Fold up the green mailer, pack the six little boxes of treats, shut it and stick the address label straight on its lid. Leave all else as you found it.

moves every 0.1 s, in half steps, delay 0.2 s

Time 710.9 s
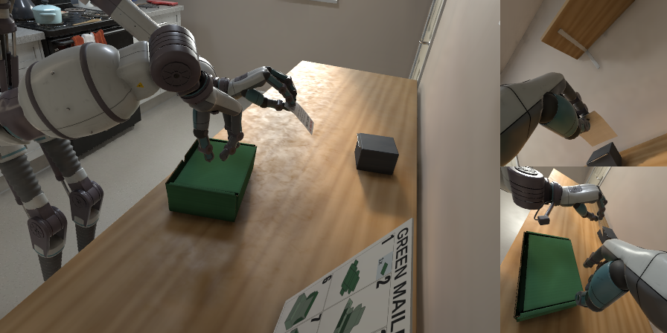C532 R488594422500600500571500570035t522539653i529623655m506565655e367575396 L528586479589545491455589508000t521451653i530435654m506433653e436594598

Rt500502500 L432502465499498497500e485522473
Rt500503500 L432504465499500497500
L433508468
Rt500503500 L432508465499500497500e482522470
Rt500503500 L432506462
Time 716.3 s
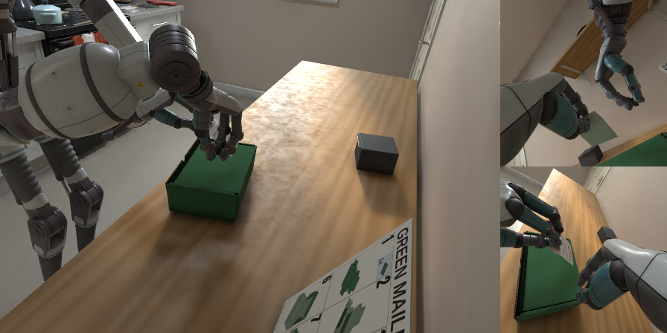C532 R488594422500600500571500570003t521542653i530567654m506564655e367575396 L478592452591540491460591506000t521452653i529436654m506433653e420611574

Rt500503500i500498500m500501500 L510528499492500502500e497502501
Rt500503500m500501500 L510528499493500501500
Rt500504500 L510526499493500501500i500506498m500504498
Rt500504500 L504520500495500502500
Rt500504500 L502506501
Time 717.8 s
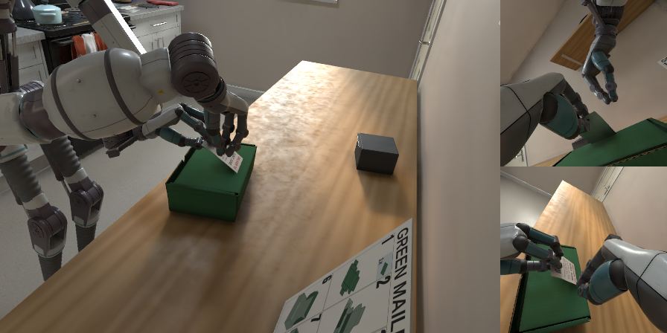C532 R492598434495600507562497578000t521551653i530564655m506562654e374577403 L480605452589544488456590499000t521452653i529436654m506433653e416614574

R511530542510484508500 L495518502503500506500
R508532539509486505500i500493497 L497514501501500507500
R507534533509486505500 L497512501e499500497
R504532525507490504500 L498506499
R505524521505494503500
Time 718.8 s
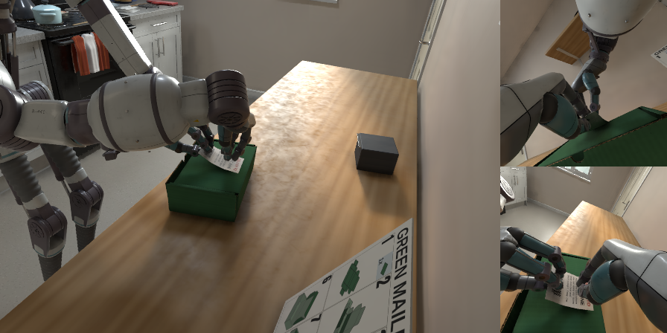C532 R494610448486598517548491588000t521551652i530564654m506562654e384579414 L478610452586549489451587500000t521452653i529436654m506433653e414615574

R502516501 L492502502
R502518501 L492502502
R502516501
R502512501
R500510500
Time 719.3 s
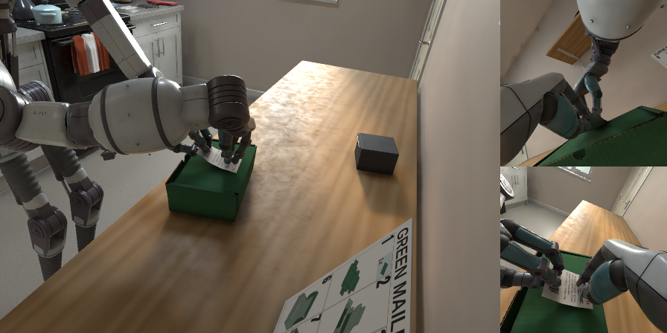C532 R495613448486598517548491588000t521551652i530564654m506562653e384580415 L477610452586549489451587500000t521452653i529436654m506433653e414615574

R500510500
R500512500 L500500500
hold
hold
hold
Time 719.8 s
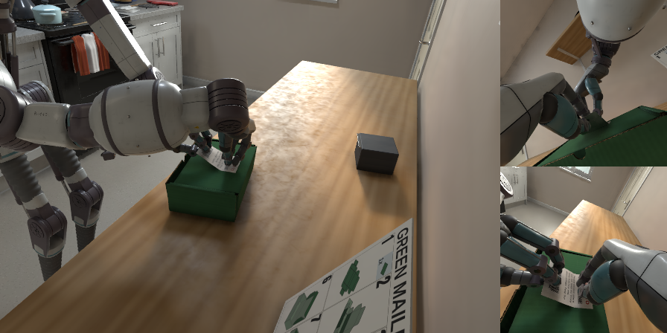C532 R495614449487598517547491588000t521551652i530564654m506560652e384580415 L477610452586549489451587500000t521452653i530436654m506433653e413615574

hold
L500494500t500496499i500503499m500502499
L500492500t500499500i500501500m500501500
Lt500501500i500499500m500499500
L497496501
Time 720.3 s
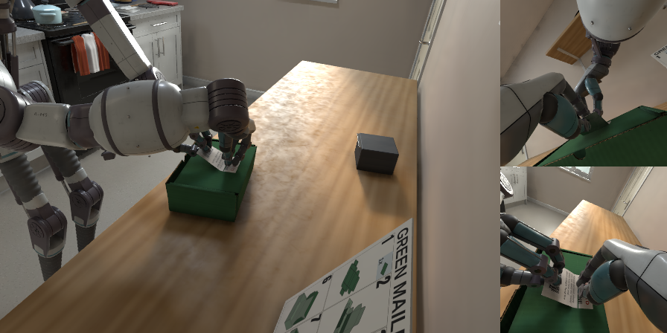C532 R495614449487598517547491588000t521551653i530564654m506560652e384580415 L477610452586549489451587500000t521453654i530436654m506434653e414615574

L487496502t500500499i500498500m500498500
L476496503t500500499i500498500m500498500
Rm500501501 L463494505t499503499i500494500m500495500
L455490507t499506499i500489501m500491501e488508505
L451490510t500507499i500490501
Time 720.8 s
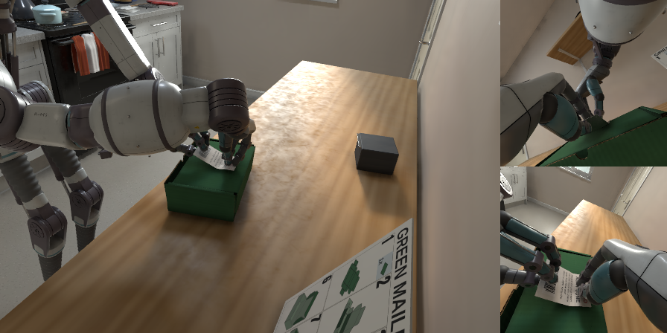C532 R495614449487598517548491588000t521551652i530564654m506560652e384580415 L473609453586549489451587500005t521457653i530433654m506430653e412616575

L453490511t500506500
R498508499501500503500 L469496506
Li500499500
L501500498
Lt501500500
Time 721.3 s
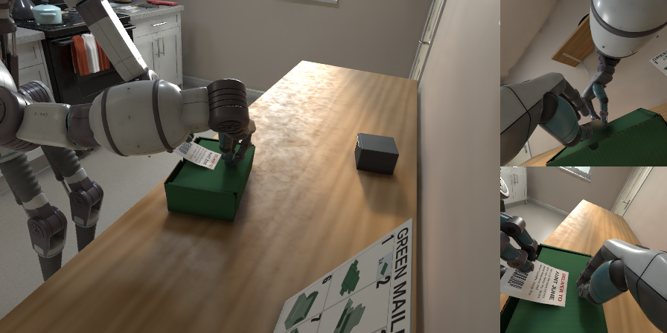C532 R495614449486598517548491588000t521551652i530564654m506560652e384580415 L463607455586549489451587500021t521465653i530423655m506423654e408618576

Lt501499500
R498506499
R498492499 Lt500498500
R497476496500500500500
R502468480496496495500
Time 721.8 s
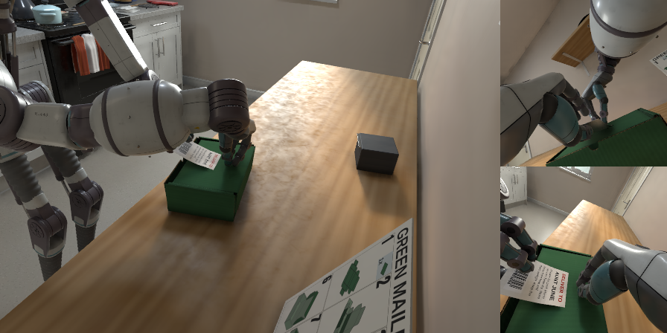C532 R495614449486598517548491588000t521551652i530564654m506561653e384580415 L463607455586549489451587500020t522464653i530423655m506423654e408619576

R502474462494492490500 L503500499t500499500
R501488453492492489500 L514502496t500499500e509494496
R501498448491490488500 L526502494
R502500446490490485500 L536502492
R501502448492490486500e487486477 L538506493501500503500
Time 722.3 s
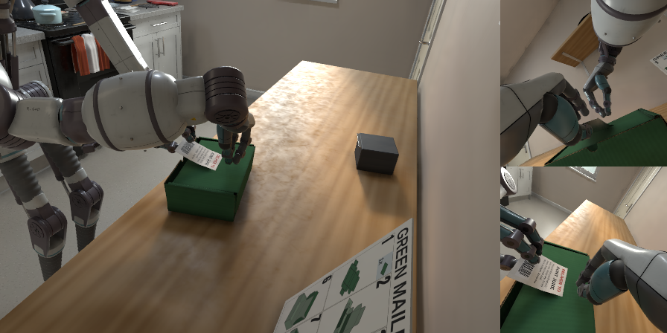C532 R495608439494599511541493591000t521551652i530564654m506561653e383576411 L466607454587549489451587500019t522462653i530423655m506423654e410617576

R500506459492492489500 L536504492
R502504467495496493500 L533502493500500500500
R501506482497498496500 L528504495t499500500e515490494
R501502494 L525504496
hold
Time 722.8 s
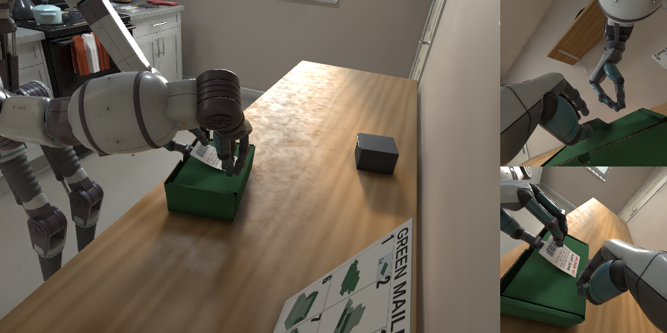C532 R496609428502600505535494593000t521551652i530564654m506561653e381574407 L476608452586549489450587500019t522462653i530423655m506423654e413615574

hold
Lt500500501
L500500500
hold
hold
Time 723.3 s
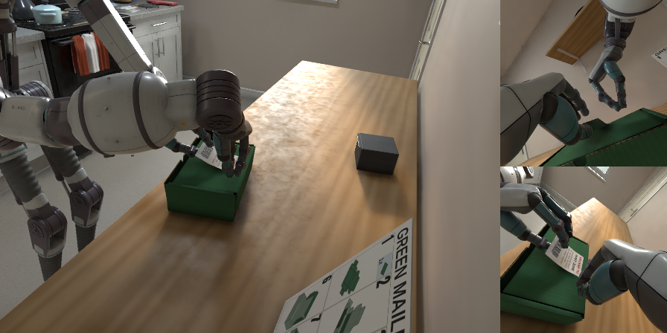C532 R496609428502600505535495593000t521551652i530564654m506561653e381574407 L477608452586549489450587500019t521462654i530423655m506423654e414615574

hold
Rt501507498i500496499
Rt515510498i501512503m500505503 Lt500500499
Rt542527487i503554502m498538511
Rt555542472i506592481m499587502 L500500500
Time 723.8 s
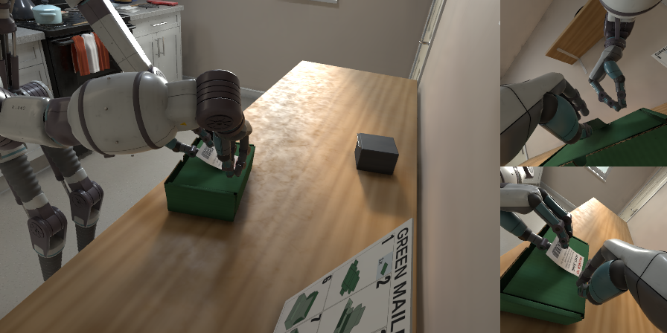C532 R496609428502600505535495593000t530556652i531574657m506566655e381574407 L477608452586549489450587500018t521462653i530423655m506423654e414615574

Rt542551457i505587466m501607476 Lt501501500
Rt510552451m502582463
Rt495533467m502537475
Rt491513488i501507493m501510490
Rt497500502i501499501m500492506
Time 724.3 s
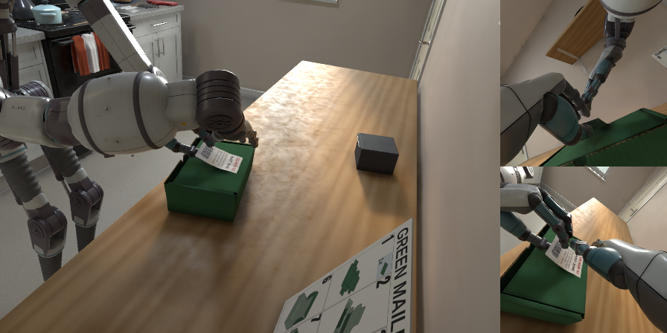C532 R496609429502600505535495593034t580623595i537671626m506685631e381574407 L477608452586549489450587500019t522462653i530423655m506423654e414615574

Rt496492510i502488511m500437526
Rt488483518i503471522m501380499
Rt476477518i503475518m501385447 Lt499500500
Rt472481512i501477513m500437430
Rt482489506i500488506
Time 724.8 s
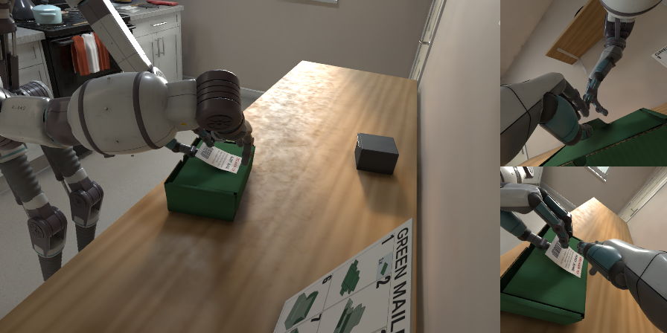C532 R496609428502600505535495593000t556605615i541646645m507553610e381574407 L477608452586550489450587500019t521462653i530423655m506423654e414615574

Rt493495500
Rt500496501m501500492
R500502500t500497500m501501494
R500510500m500501496 L497502501496498500500
R499518497 L497506501492496502500t500499500
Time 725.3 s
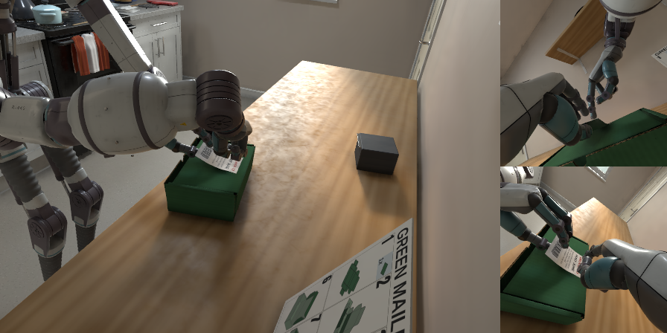C532 R496609428502600505535495593000t545596617i540636650m508550581e381574407 L477608452586549489450587500019t521462653i530423655m506423654e414615574

R500522496 L496508500490496501500
R500520496 L496504500490496501500
R501514498 L497504501
hold
hold
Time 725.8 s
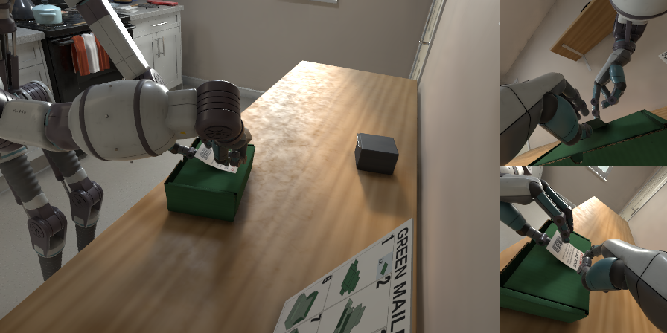C532 R496614428502600505535495593000t544595617i540636650m507550580e381575408 L477610452586550488449586492018t521461653i530423655m506423654e411616572

hold
R497508501 Lt500501500
R497516501
R500518500
R502512501
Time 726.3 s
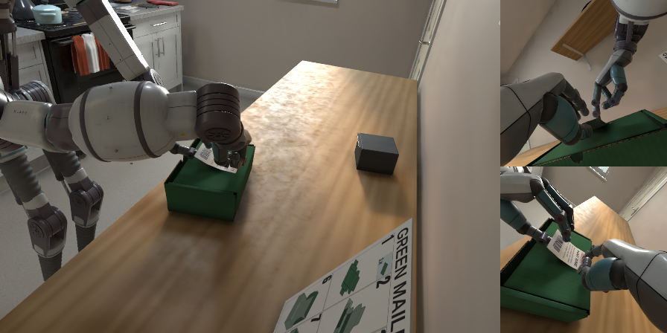C532 R496616428502600505535495593000t544595617i540636650m507550580e380576408 L477610452586550488449586493019t521462653i530423655m506423654e411616572

R500508500
R500510500
hold
Ri499499500
hold
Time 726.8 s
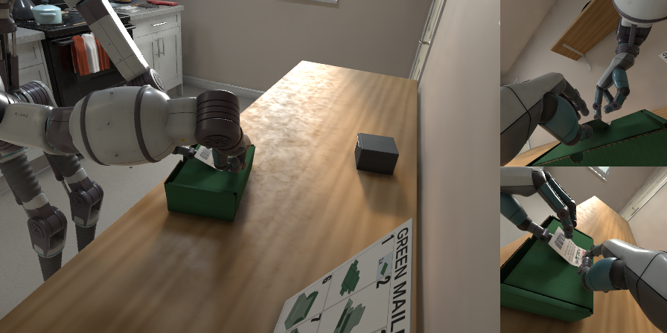C532 R496618428502600506535494593000t544595617i541637649m507550580e380577409 L477610452586550488449586493019t521462653i530423655m506423654e411616572

Ri499498500
Ri499498501 Lt501499501
hold
hold
hold
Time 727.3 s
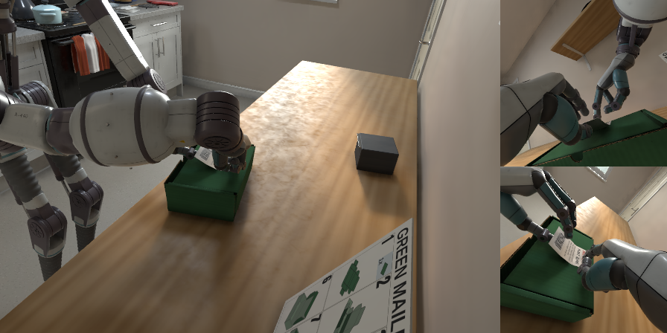C532 R496618428502600506535493593000t544595617i540637649m507550580e380577409 L476610452586550488449586493019t521462654i530423655m506423654e411616572

R498492499i500498501 Lt500500499
R496480500
R487476502i500498501
R477478504i500501500 Lt500501500
R469490506
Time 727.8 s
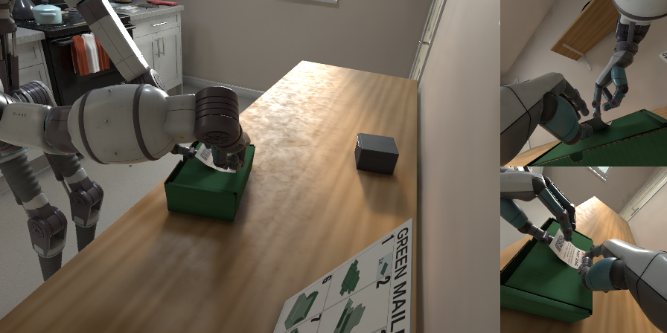C532 R495614428502600505535494593000t544595617i540635650m507550580e379576407 L477610452586550488449586493018t521461653i530423655m506423654e411616572

R470496504
R480500503
hold
hold
hold
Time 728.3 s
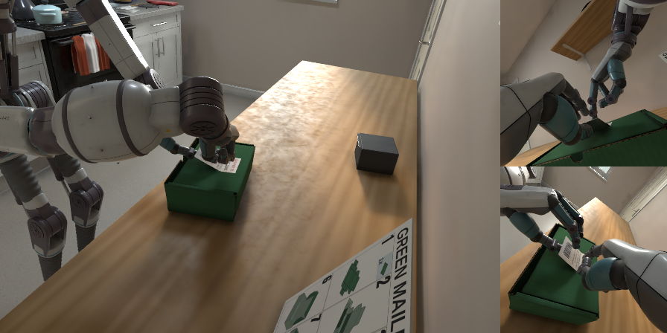C532 R489613429502600505535495593000t544595617i540636650m507550580e374579404 L477610452586550488449586493019t521462653i530423655m506423654e411616572

hold
hold
R499500490 L503500499502500513500
R494500481 L504498500504500523500
R493498476 L507496499505500528500e503498490
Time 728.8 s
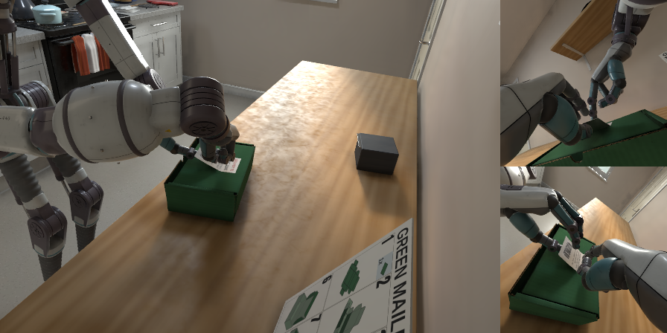C532 R489613429502600505535495593000t544595617i540636650m507550580e374579404 L477610452584553489446584493019t521462653i530423655m506423654e411617572

R492502477499500502500 L507500499505500528500
R494502483501500507500 L508500498504500530500
R494504490502500513500 L508500498506500531500
R494504494503500515500 L510500499507500529500
R493506496503500515500 L512502500506500526500e508492482
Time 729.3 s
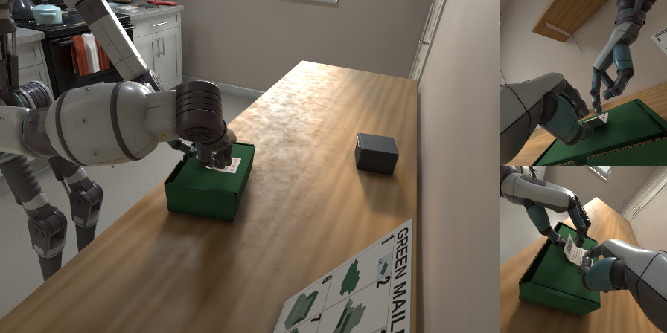C532 R487613424498600506535496593000t544595617i540636650m507550580e374577403 L478611452567574492426567497019t521462653i530423655m506423654e411616568

R496506495503500515500 L507502499503500520500
R496504495501500514500 L504502497501500514500
R496504498501500510500
R498500499500500504500
hold
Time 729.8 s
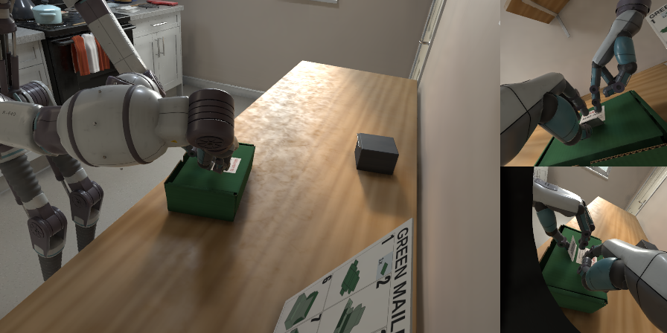C532 R485615423485599508536498593000t544595617i540636650m507550580e379574405 L479612452554584494416554499019t521462653i530423655m506423654e412615565

hold
hold
hold
R493510501506506489500
R488520500513514480500
